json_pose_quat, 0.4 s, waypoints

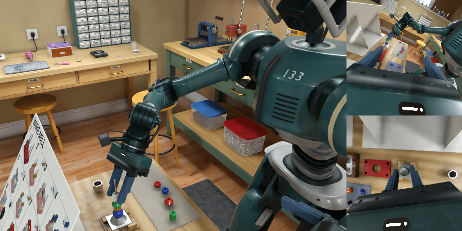R 534 -11 94, 43 24 -87, 48 -88 0, 30. L 338 314 246, 24 -96 -17, -95 -27 17, 110. Base. Camera 597 636 630, -28 -85 -44, -95 31 0
{"right": {"position": [0.534, -0.011, 0.094], "rotation": [0.064, -0.938, -0.238, -0.245], "gripper": 0.030}, "left": {"position": [0.338, 0.314, 0.246], "rotation": [0.438, 0.641, -0.416, 0.474], "gripper": 0.110}, "base": [0.000, 0.000, 0.000]}

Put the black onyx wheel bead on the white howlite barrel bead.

{"right": {"position": [0.497, -0.046, 0.108], "rotation": [0.062, -0.939, -0.230, -0.247], "gripper": 0.033}, "left": {"position": [0.337, 0.314, 0.246]}}
